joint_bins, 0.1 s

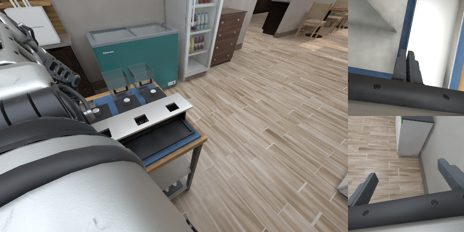R joints 124 76 -82 131 -114 101 -136, 414 -355 462, 77 -36 -53, -18 -92 36, 110. L joints -4 100 -68 61 116 -56 -55, 37 736 46, -49 11 -86, 24 97 -1, 3. Torso joints 487. Base. Head 45 46. Camera 97 57 511, 49 49 -72, 71 -71 0

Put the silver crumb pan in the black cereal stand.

128 128 128 128 128 128 128 255 128 129 135 123 120 118 123 1 128 128 128 128 128 128
